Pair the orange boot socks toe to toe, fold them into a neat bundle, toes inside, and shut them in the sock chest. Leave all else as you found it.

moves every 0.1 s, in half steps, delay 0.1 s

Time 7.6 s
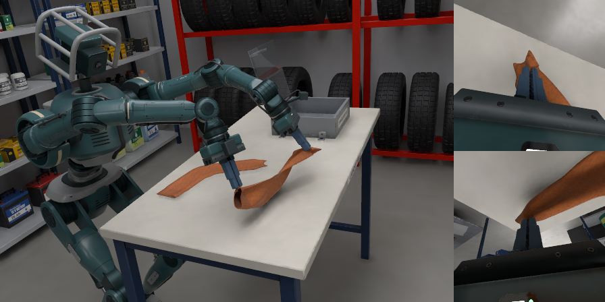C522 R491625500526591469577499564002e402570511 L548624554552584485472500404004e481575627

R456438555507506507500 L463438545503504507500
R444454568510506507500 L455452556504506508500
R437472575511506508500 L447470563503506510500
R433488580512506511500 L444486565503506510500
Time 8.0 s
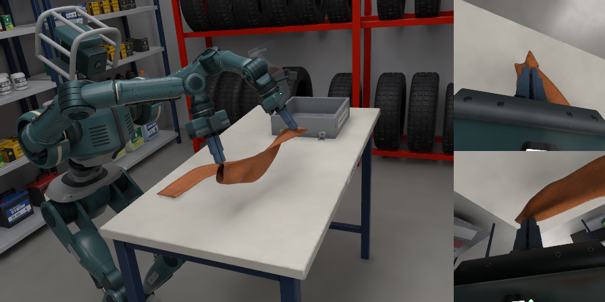C522 R479614514521594474580499560002e395560510 L538613565547587484468500405004e480567642

R432500582512506511500e476470500 L442500567503506510500
R429506582513508509500e476472500 L441506569505506511500
R431510583513508509500e478480499 L441508569505506511500
R431510583515508510500e483484500 L442508567505506511500e487504574
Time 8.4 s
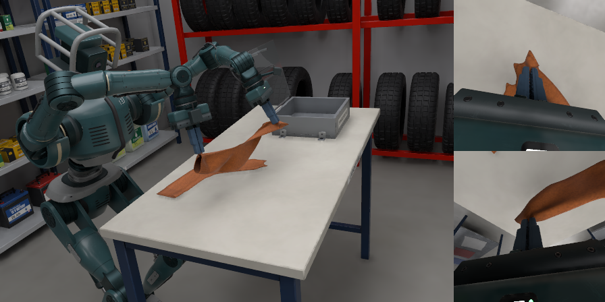C522 R464615532513597481583500556002e390554510 L525613580540590484463500407004e478567659

R431510583515508510500e484484501 L442510567505506511500e484506570
R431510583513506509500e488486503 L441510569505506511500e483512569
R432510584513506509500e492488504 L441510569505506511500
R432510584514508508500e494488505 L441508569505508511500
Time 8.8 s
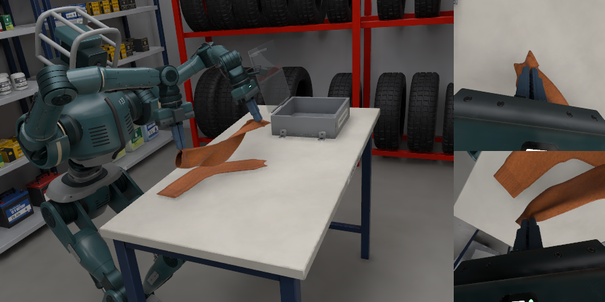C522 R449616551506599491585500552002e387551511 L512615595533593485459500409004e474569675

R431510583514508508500e494488508 L440508567505508511500
R432508582514506508500e496488512 L441510566505506511500
R435508581514506508500e500490514 L444510565506506509500
R438508576513506509500e502490514 L446508562506506509500
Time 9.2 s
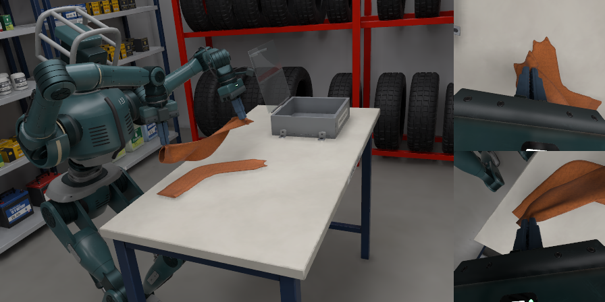C522 R434618569500600500588499547002e386548513 L499616609526596486453500411004e469576689

R450506560510506507500 L455506549506504509500
R464502543508504503500 L468504534
R482502522 L484504518502502504500
R495500507502500501500
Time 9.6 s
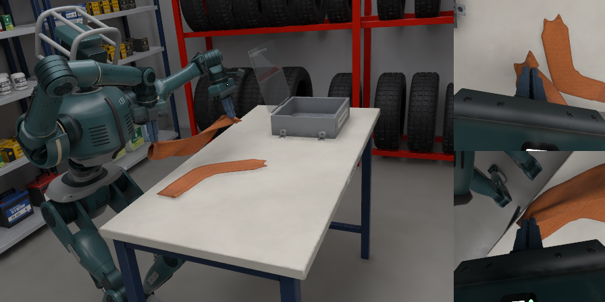C522 R426619579498600506589500545002e386546515 L491617617521597488451500413004e466582695

hold
hold
hold
R502524497 L502524497
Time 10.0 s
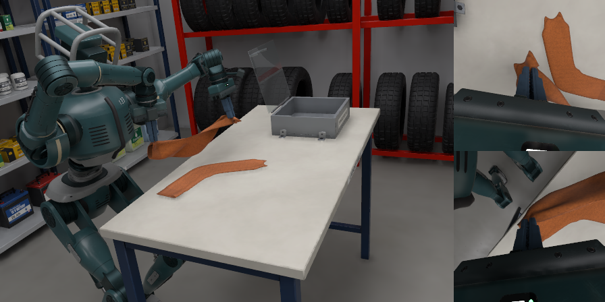C522 R426619579497600506589500545002e386546515 L491617617521597488451500413004e466582695

R506546492 L504546491
R513550478 L511550478
R520540462 L518540464
R525532454 L525532454
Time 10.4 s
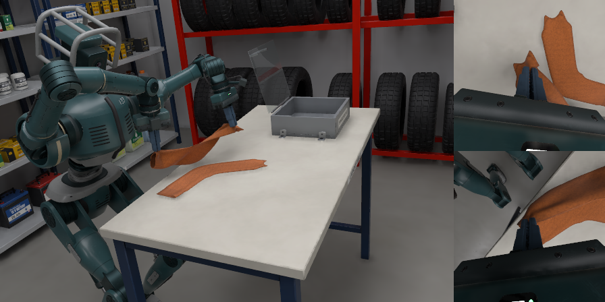C522 R429629574497600506589500545002e389551512 L494627612521597488451500413004e468582692

R528526451e497518476 L528528451
R528528451e496518478 L528528451
R524532453e499522477 L525532451
R525534454e501524478 L523536455
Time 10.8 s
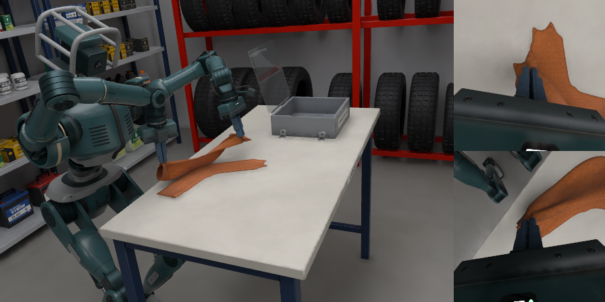C522 R434635563497600506589500545002e389556507 L500634602521597488451500413004e474578682

R526536457e504526481 L523536457e519488452
R523540457e506526482 L525538459
R522542459e506526482 L522542459
R521544463e508526486 L520546462
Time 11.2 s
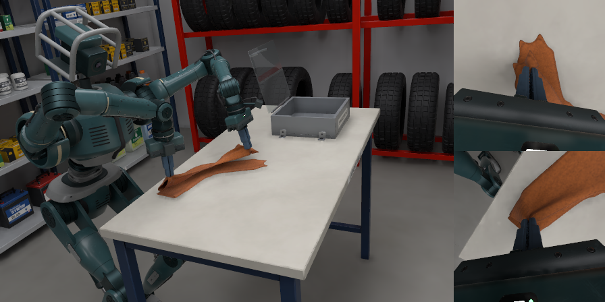C522 R439644554497600506589500545002e390562503 L505642592521597488451500413004e479576671

R518544468e508526489 L518546468
R513540475e506520492 L513538478
R510532483500500500513 L509530484500500500512
R506518492 L504518491
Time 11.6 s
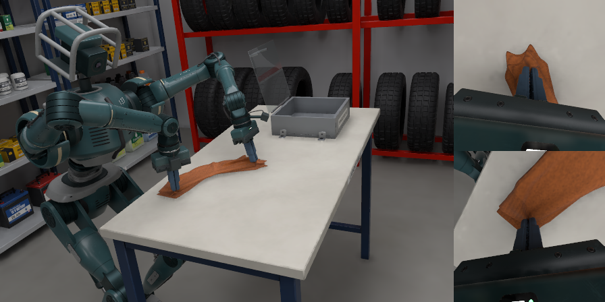C522 R443653548497600506589500545003e392567501 L508651587521597489451500413005e482578664

R502506497501500498527 L502506497498500499526
R500500500 L500500500
R498500503 L497498500
hold
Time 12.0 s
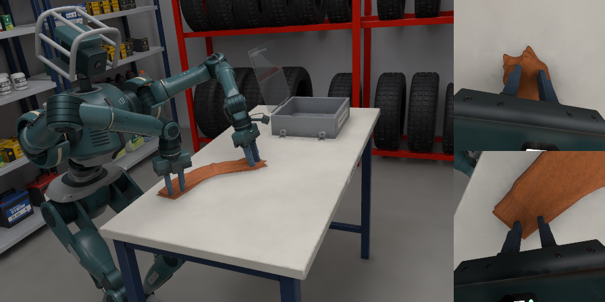C522 R443653548497600507589499545030e392567501 L508652586521597488451500413030e482578664

R500500500 L500500500
hold
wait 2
R498474499 L500474500
R498446496500502500503 L502448501500494503503
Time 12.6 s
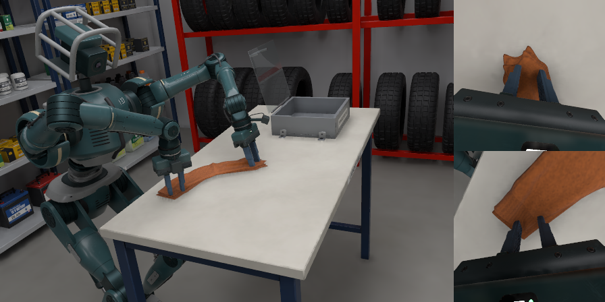C522 R443651548497600507589500545030e391566501 L508650586521597488451500413031e481578664

R491426489498508499500 L502440501497474508500
R482422477500516497508 L504448501495454511503
R466428458501530496500e426458477 L504468501494438515500
R449440437500544493511 L504486501493428517504
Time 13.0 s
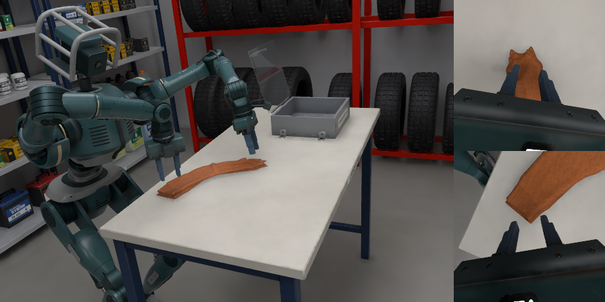C522 R439635543500600506594498533041e380558497 L509639587516598490481493402036e480574664

R436460417501558491500 L505496503494426518500e500490486
R425480405503566490513 L505498503496426519503
R420490399505570489500 L504496501497426518500
R422494400507570487513e352548456 L503498502500424514503
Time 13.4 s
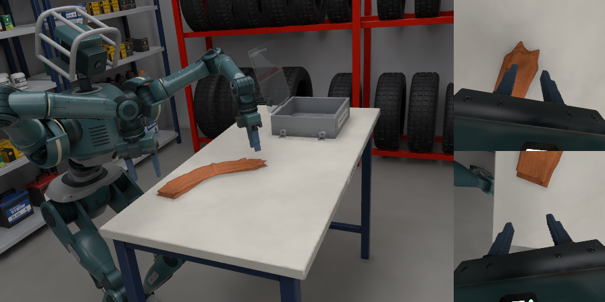C522 R423629523512599506598489485062e351557487 L510638587507600493538491408043e481573661

R422494400509570487500e353584459 L505496503502424514500
R420494399513568489514e356606471 L506496502502426514504
R420494399515568489500e365612492 L506496502502424514500
R422494400515568489514e383616510 L505498503505424513503
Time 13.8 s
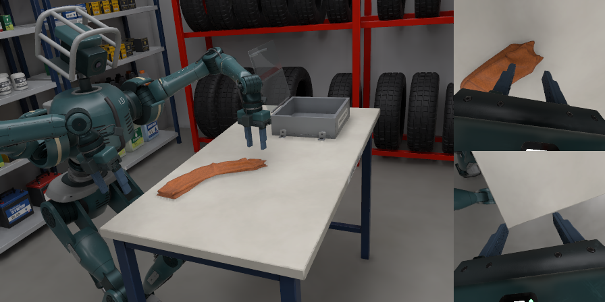C522 R406627501525597506576485437085e319579481 L511637588499600496583499444050e481572657

R421494397515568489500 L505496503508426513500
R420494396520568490512 L504496501509430511500
R423492401521564488500 L504498501507444507500e505510489
R430494408520558490505 L503498502505460506500
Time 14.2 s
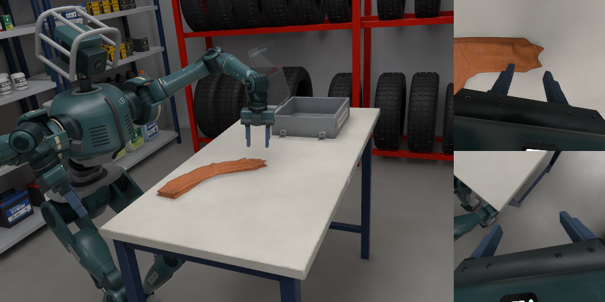C522 R388626479537593505534491406106e299602488 L512636588491600499599509492053e482572654

R446496427517546493500 L502498501503480502500e504510498
R462498450512532497500 L500500500502494501500
R480498473506516499500 L500500500500500500500
hold
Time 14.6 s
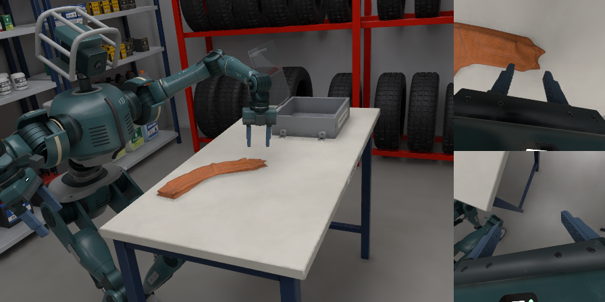C522 R380625468542591504510500400110e295608492 L512636588489599500599511502053e482574654

R500500497 L500500500
hold
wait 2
L503518500500498500500
L504540498500496500500
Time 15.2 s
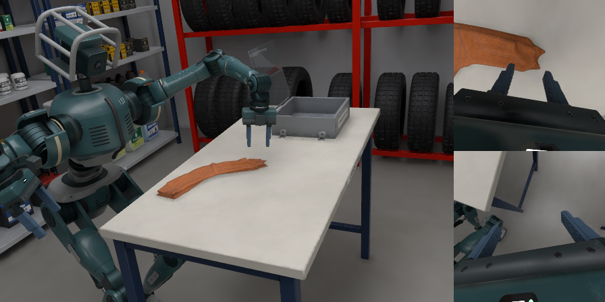C522 R380625468542591504510500400110e295608491 L512636588490599500599510502053e482574654

R500500500 L507554497500494500500
L506556495500494500500
L505548496
L503536500
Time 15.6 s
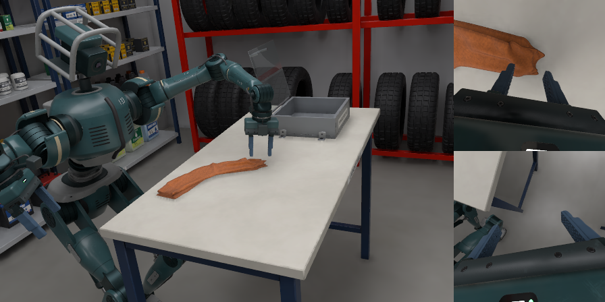C522 R380625468542591504510500400110e295608491 L513648588489599500599511506053e484579652

L500526500
L498522499500498500491
L496514499500498503500
L490506500498500506480
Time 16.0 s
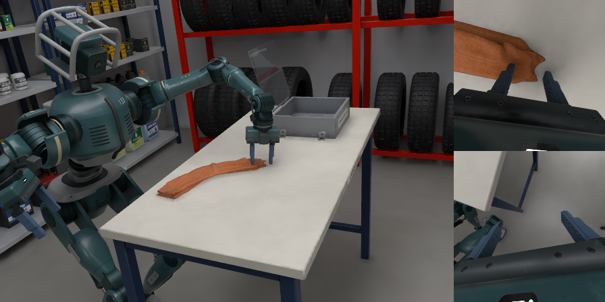C522 R380625468542591504510500400110e295608492 L514653587490599500599510507048e485581652

L483504500499502509500
L483504500500502510490
L484506498500500510490
L484506498500500510490
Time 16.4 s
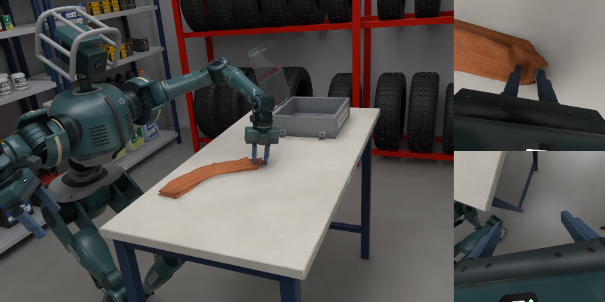C522 R380625468542591504510500400110e295608492 L512653587485599499599515506024e485582652

L481506499500500510490
L483506500501500508491
L484506501500500510492
L488506499499500509495
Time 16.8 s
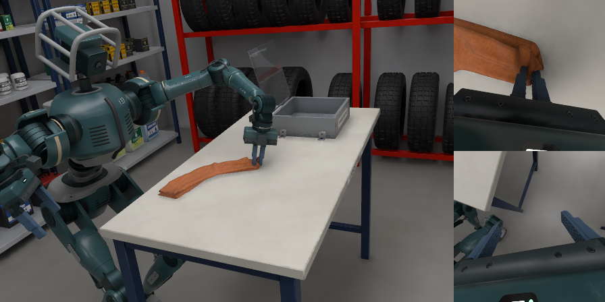C522 R379625468542591504510500400110e295608492 L509653587479598499598521506008e485583652

hold
L494504501500502503500
hold
L499504502502500501500
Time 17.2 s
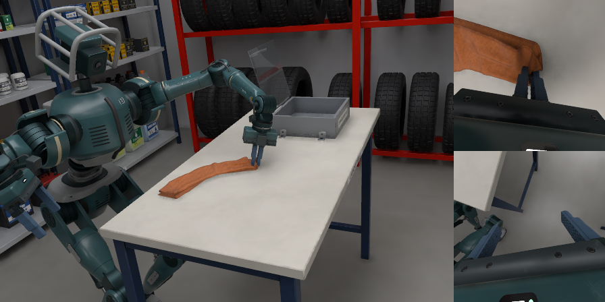C522 R380625468542591504510500400110e295608492 L508653587476597498597524506007e485583652

hold
hold
L496482499500498497500
L490460497500496493500e492470511
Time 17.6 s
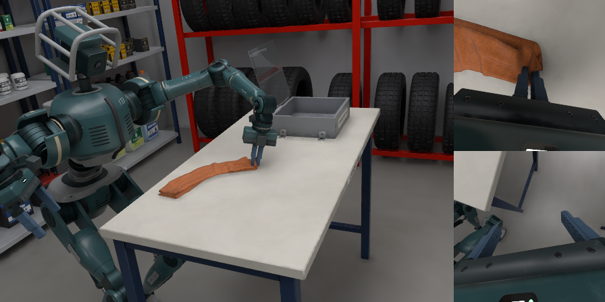C522 R380625467542591504510500400110e295608491 L508653587476597499597524506007e485582652

L477444494502494484500
L464442492503490475500
L454452489504486466500
L448462487505484462500
